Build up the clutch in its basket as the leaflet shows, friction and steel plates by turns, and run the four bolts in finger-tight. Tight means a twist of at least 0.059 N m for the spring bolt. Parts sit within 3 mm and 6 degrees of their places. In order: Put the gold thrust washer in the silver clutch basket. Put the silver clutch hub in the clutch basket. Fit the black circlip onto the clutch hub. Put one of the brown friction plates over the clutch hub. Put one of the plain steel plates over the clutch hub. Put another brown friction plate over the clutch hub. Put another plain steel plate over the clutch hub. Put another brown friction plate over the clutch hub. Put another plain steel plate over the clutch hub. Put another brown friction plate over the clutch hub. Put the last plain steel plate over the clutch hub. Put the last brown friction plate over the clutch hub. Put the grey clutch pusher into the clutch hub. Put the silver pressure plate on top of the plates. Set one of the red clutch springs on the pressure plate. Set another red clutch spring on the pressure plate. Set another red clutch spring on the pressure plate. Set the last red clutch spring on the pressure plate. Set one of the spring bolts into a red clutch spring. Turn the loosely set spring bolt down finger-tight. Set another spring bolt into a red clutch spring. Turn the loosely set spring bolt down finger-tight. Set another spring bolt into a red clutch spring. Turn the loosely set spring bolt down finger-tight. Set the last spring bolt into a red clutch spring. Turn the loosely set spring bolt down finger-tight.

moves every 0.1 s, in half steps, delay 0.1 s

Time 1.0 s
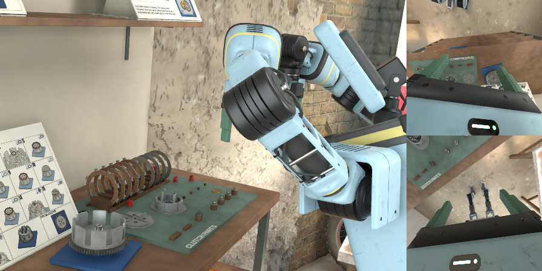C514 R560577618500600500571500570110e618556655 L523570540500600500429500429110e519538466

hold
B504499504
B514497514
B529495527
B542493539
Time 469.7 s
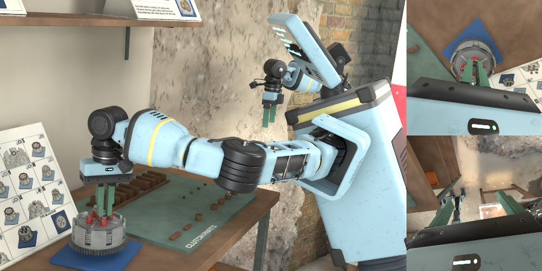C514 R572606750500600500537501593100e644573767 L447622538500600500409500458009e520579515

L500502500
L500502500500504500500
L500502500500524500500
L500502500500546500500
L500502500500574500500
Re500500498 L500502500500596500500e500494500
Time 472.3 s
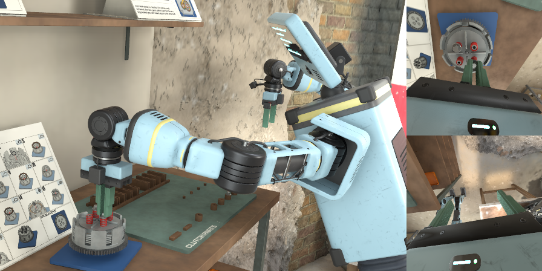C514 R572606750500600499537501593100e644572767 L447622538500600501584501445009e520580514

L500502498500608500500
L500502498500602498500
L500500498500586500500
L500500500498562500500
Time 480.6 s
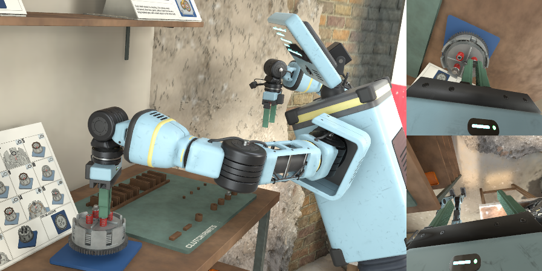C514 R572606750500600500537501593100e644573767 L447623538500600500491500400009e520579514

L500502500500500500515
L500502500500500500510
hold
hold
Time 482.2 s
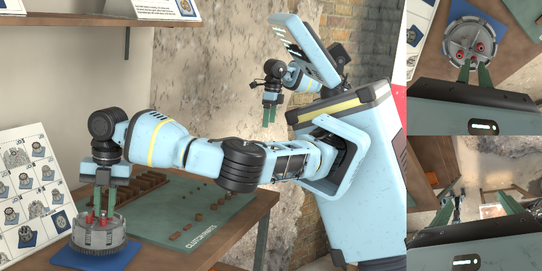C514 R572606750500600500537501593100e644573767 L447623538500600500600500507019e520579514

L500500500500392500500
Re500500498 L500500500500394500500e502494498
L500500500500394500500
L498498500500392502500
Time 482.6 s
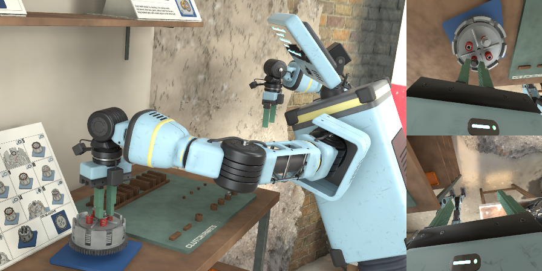C514 R572606750500600500537500593100e644573767 L447623538500600500564500576019e520579514

L500500500500392500500
L500502500500392500500
L500502500500392500500
L500500500500392500500
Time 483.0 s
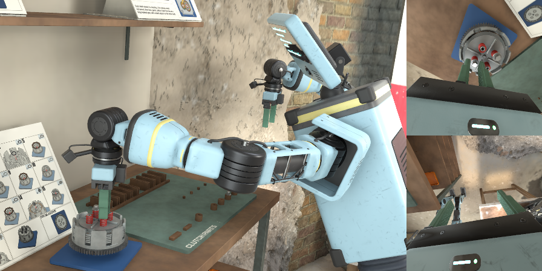C514 R572606750500600500537501593100e644573767 L447623538500600500489500599019e520579514

Re500500498 L500500500500392500500e500494500
L500500500500392500500
L500498500500394500500
L500500500500394500500
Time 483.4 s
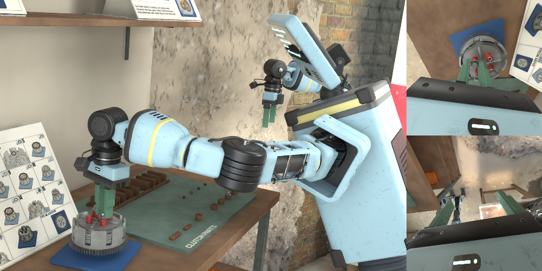C514 R572606750500600500537501593100e644573767 L447623538500600500421500561019e520579514

L500500500500392500500
L500500500500392500500
L500500500500404500500
L500500500500426500500
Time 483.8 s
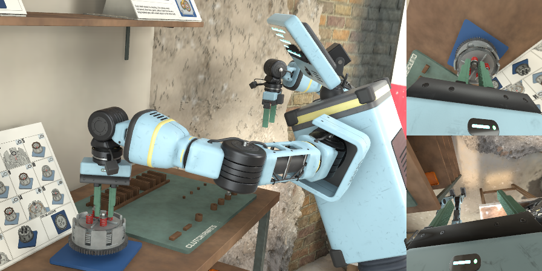C514 R572606750500600500537501593100e644573767 L447623538500600500401500486019e520580514

L500500500500454500500e500494500
L500500500500480498500
hold
L500502500500500500500
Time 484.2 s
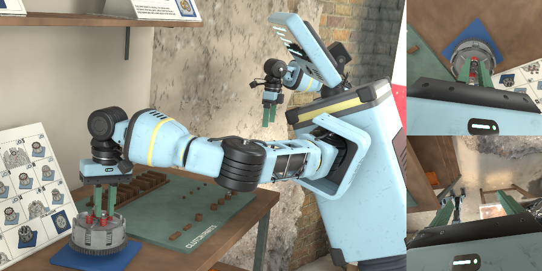C514 R572606750500600500537501593100e644572767 L447623538500600500409500458019e520579515

L500500500
hold
hold
L500500500500500500481
hold
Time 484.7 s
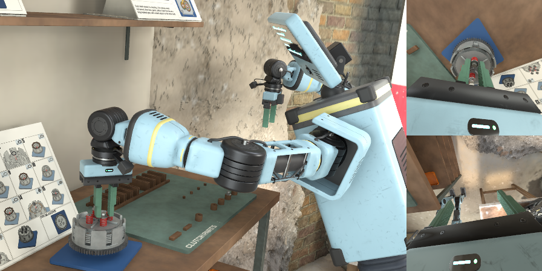C514 R572606750500600500537501593100e644572767 L447623538500600500409500458019e520579515

hold
hold
hold
hold
L500502500500510500500
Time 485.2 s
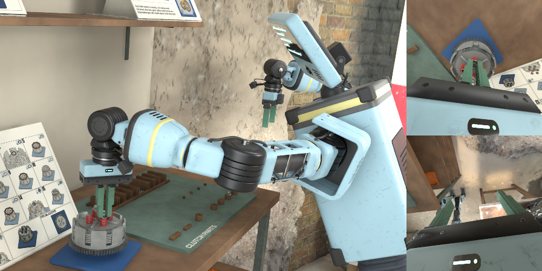C514 R572606750500600500537501593100e644572767 L447623538500600500409500458009e520579514

L500502500500530500500
L500502500500554500500
L500502500500578500500
L500502500500590500500
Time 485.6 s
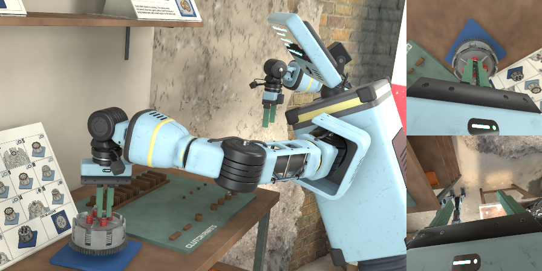C514 R572606750500600500537501593100e644572767 L447623538500600500402500479009e520579514

L500502500500594500500
L502500500500596500500
L502500500500596500500
Re500500498 L502500500500596500500e500494500
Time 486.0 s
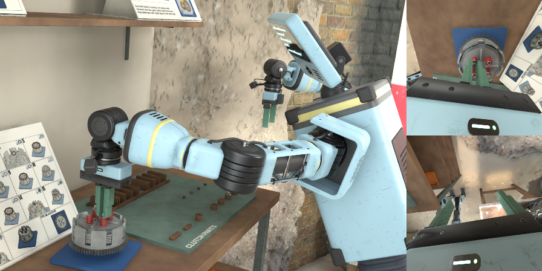C514 R572606750500600500537501593100e644572767 L447623538499600500416500555009e520580514

L502500500500596498500
L502500500500594498500
L502500500500596500500
L502500500500596500500
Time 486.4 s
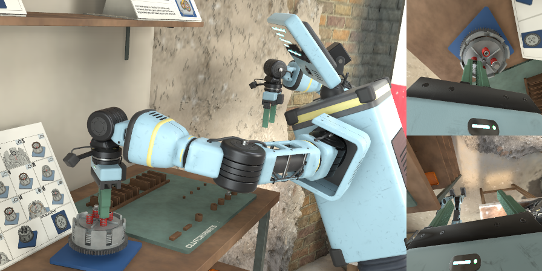C514 R572606750500600499537501593100e644572767 L447623538500600500472500596009e520579515

L502500498500596500500
L502500498500596500500
L502500498500594500500
Re500500498 L502500498498594500500e500494500
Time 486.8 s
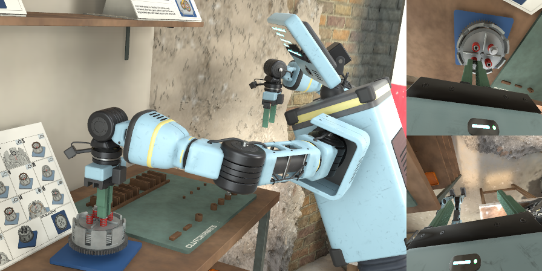C514 R572606750500600499537501593100e644572767 L447623538499600500542500591009e520580514

L502500498498596500500
L502500498500596498500
L502500498500594498500
L502500498500584500500
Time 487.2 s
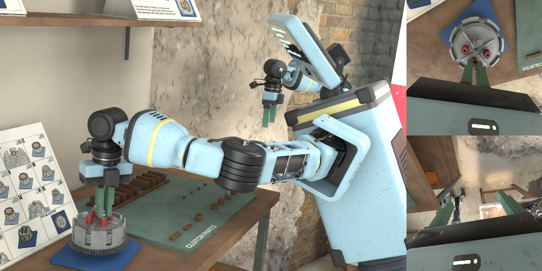C514 R572606750500600500537501593100e644572767 L447623538500600501591500541009e520579514

L502500498500566500500
L500500496500546500500
L500500496498526500500
L500500498498516500500
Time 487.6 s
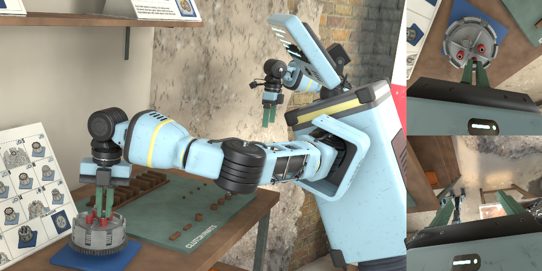C514 R572606750500600500537501593100e644572767 L447623538500600501600500498009e520580514

L500500498500512500500
L500500498500512500500
L500500498500512500500
L500500498498512500500
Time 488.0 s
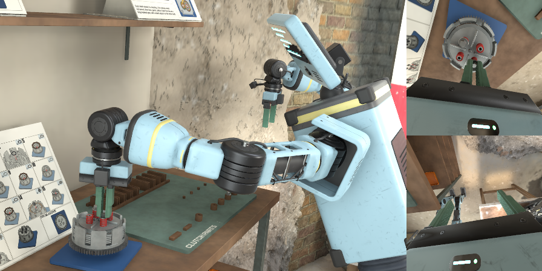C514 R572606750500600500537501593100e644572767 L447623538500600501599500488009e520580514

L502500498498512500500
L502500498500514500500
L500500498500514500500
L500500498500512498500
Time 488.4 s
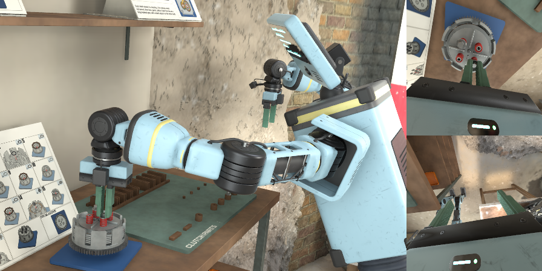C514 R572606750500600499537501593100e644572767 L447623538500600501598501478009e520580514

L500500498500512500500
L500500498500512500500
L502500498500514500500
L500500498498514500500
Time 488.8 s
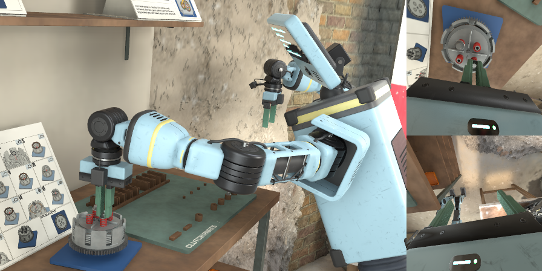C514 R572606750500600499537501593100e644572767 L447623538500600501595500470009e520580514

L500500498498512500500
L502500498500510500500
hold
hold
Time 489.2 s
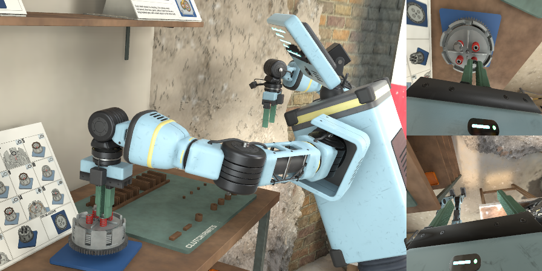C514 R572606750500600499537501593100e644572767 L447623538499600501593501462009e520580514

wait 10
L500500498500504498500e498494502
Re498508502 L500500498500508498500
L500500498498510500500
L502500500498510500500
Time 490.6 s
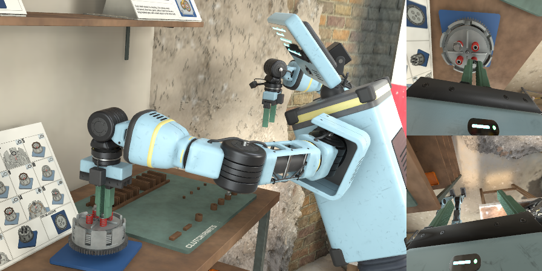C514 R572606750500600500537501593100e644572767 L447623538500600501591500459010e520579514

L502500500500510498500
L502498500500508498500
L500498500500506500500
hold
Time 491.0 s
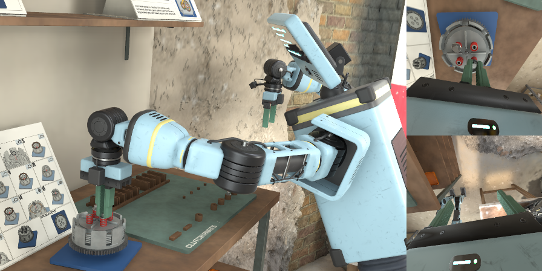C514 R572606750500600500537501593100e644573767 L447623538500600500588500453010e520580515

hold
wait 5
L502500498500500500514
L502500498500500500510
hold
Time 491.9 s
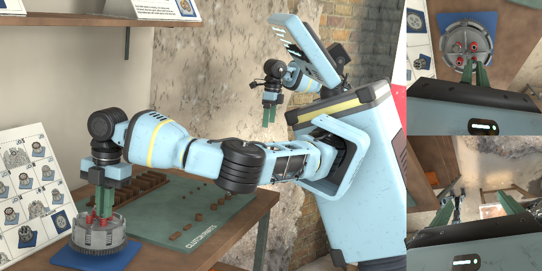C514 R572606750500600500537501593100e644573767 L447623538500600500588500453014e520580514

hold
hold
hold
L500496500
L500492500
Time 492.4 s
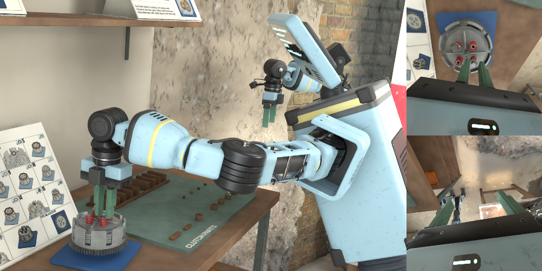C514 R572606750500600500537501593100e644573767 L447623538500600500588500452020e520580514

L500488500500498500500
L500484502500496500500
L502478506500488500500
L508476512500480500500
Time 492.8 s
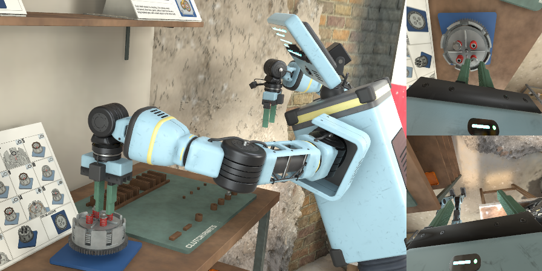C514 R572606750500600500537501593100e644573767 L447620538500600500589500455020e520579515

L517478524500472500500
L529484537500468500500
L539492551500466500500
Re500500498 L545496559500466500500e510496490
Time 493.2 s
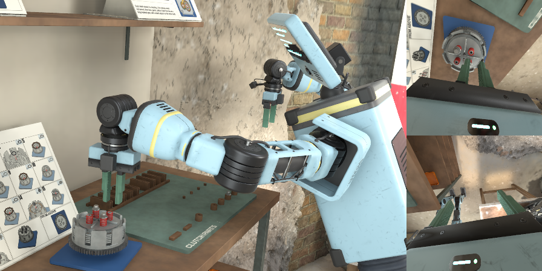C514 R572606750500600500537501593100e644573767 L451616543500600500596500472020e520579514

L547498563500466498500
L549498563500466498500
L549500563500466500500
L549500563502466500505
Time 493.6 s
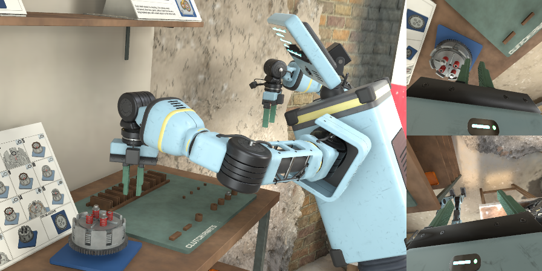C514 R572606750500600500537501593100e644573767 L462615558500600500600500500020e522578513

L547498563502466500500
L547498563500466498500
L547500563500466498497
L547502561502466500500e492488512
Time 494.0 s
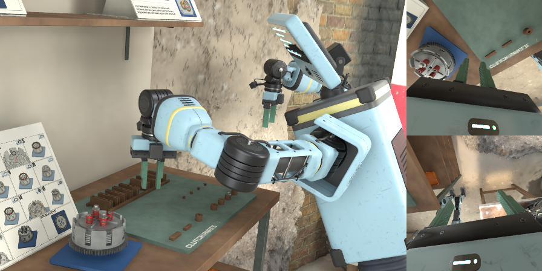C514 R572606750500600500537500593100e644573767 L473615572500600500597500525025e521578514

L549500563502464500500
L549500563500464500500
L549504563500466498500
L551506567500466498500
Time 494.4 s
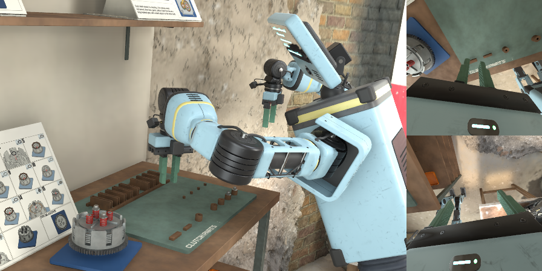C514 R572606750500600500537500593100e644573767 L483615585499600500587501550022e518575517

L551510571502466500500e475482535
L552514573502466500500
L553514571500466500500
L553514571500466500500
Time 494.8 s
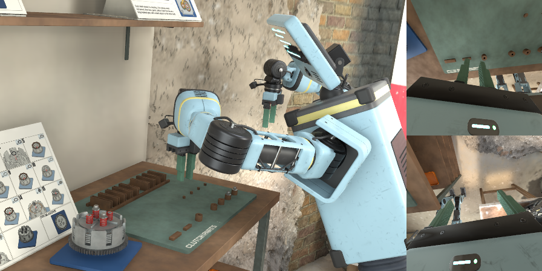C514 R572606750500600500537500593100e644574767 L494618601500600500572500570022e512572525

L551516571500466500500
L551518571502464500500
L553516571502466500500e473478565
L553514571500466498500
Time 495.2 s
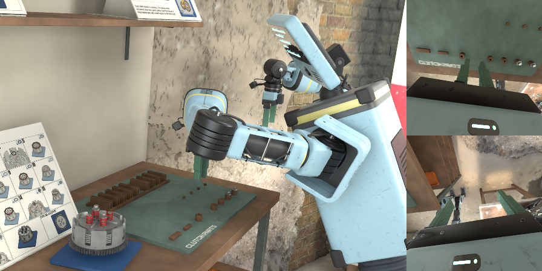C514 R572606750500600500537500593100e644573767 L506621616499600500551500586022e505569537

L553514571500466498500
L551516571500466500500
L550514573502466500500e484484586
L553516571502466500500
